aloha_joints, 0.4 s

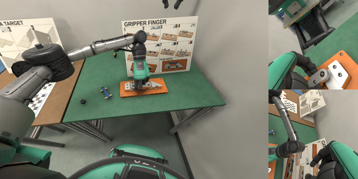R joints 117 23 -75 59 -65 86 149, 568 -39 353, 0 0 -100, 26 97 0, 7, tips 16 31 125, 15 63 125, 6 43 74, -10 41 66, -21 39 59. L joints 89 24 -86 76 116 -102 -111, 448 57 46, 0 -1 -100, 97 25 0, 20, tips 16 -30 124, 24 -66 125, 7 -66 124, -10 -43 56, -22 -42 51. Torso joints 229. Base. Camera 140 14 422, 59 12 -80, 17 -99 -2
[1.552, 0.413, -1.497, 1.324, 2.029, -1.782, -1.931, 0.21, 0.016, -0.030, 0.124, 0.024, -0.066, 0.125, 0.007, -0.066, 0.124, -0.010, -0.043, 0.056, -0.022, -0.042, 0.051, 2.041, 0.393, -1.313, 1.028, -1.136, 1.506, 2.601, 0.08, 0.016, 0.031, 0.125, 0.015, 0.063, 0.125, 0.006, 0.043, 0.074, -0.010, 0.041, 0.066, -0.021, 0.039, 0.059, 0.229, 0.000, 0.000, 0.000]

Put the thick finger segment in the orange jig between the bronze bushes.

[1.532, 0.426, -1.493, 1.330, 2.019, -1.763, -1.954, 0.06, 0.017, -0.042, 0.120, 0.023, -0.060, 0.123, 0.006, -0.060, 0.122, -0.010, -0.043, 0.056, -0.021, -0.041, 0.052, 2.041, 0.392, -1.313, 1.027, -1.137, 1.505, 2.601, 0.07, 0.016, 0.031, 0.125, 0.015, 0.063, 0.125, 0.006, 0.043, 0.074, -0.010, 0.041, 0.065, -0.021, 0.039, 0.059, 0.230, 0.000, 0.000, 0.000]
